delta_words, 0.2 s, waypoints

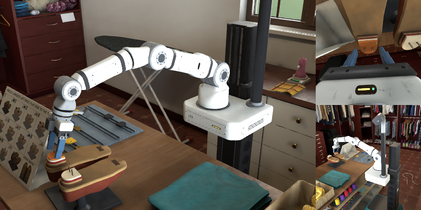R -365 622 1034, -28 94 -19, 58 1 -81, 63. Base. Camera 806, -1 41 91, 100 2 0

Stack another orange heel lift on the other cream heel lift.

R left 1 up 41 away 4 tipnear 1 tipleft 2
